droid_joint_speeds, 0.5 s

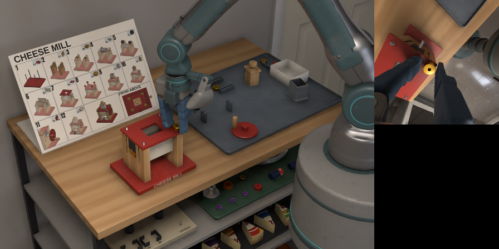R joints -41 28 114 2 43 -74, 380 312 154, -8 -4 -100, -91 -40 9, 34. Torso joints 269. Base. Camera -759 1073 1165, 67 -46 -59, -56 -83 1

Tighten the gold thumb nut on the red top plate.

[-0.03, 0.00, -0.01, -0.18, 0.01, -1.22, 0.62, 0.000, 0.000, 0.000, 0.000]
